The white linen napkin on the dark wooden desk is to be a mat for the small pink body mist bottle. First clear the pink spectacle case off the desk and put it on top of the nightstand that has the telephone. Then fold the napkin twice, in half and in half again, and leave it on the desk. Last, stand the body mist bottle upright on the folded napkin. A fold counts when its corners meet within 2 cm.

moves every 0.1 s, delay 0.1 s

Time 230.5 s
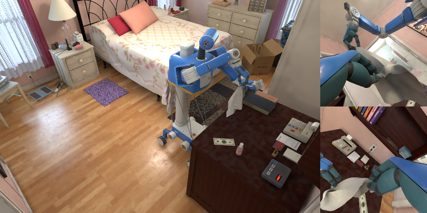C542 R641723560500600500570500428000t515541622i520555624m505555624e548696548 L655765574440554441545584532000t515457623i522447625m504450623e685799678

R483520491 L504485511507500492500
R478526489 L504481513510500490500
R475531489 L503478514512500489500
R476534491 L501476514512500488500
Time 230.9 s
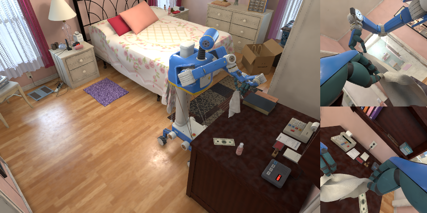C542 R634732556500600500570500428000t515541622i520555624m505555624e541700546 L658759579447567448554574541000t515457623i522447625m504450623e692791679

R478535495e474513499 L499472516512500488500
R481533499e478510501 L498469516511500489500
R485527502 L497473514508500491500
R491518502 L496481510505500494500
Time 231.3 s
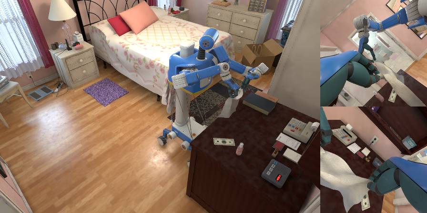C542 R626747554500600500570500428000t515541622i520555624m505555624e529706546 L658749585460582460564557551000t515457623i522447625m504450623e702774679

R496509502 L498490505503500497500
hold
hold
hold
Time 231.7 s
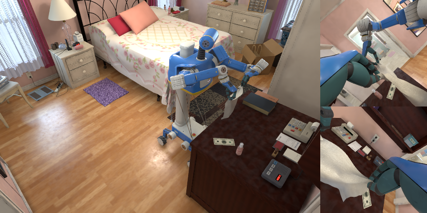C542 R624750555500600500570500428000t515541622i520555624m505555624e527707546 L658746587463585463567552553000t515457623i522447625m504450623e704768678

hold
R499498501
hold
R500498501 L498499501
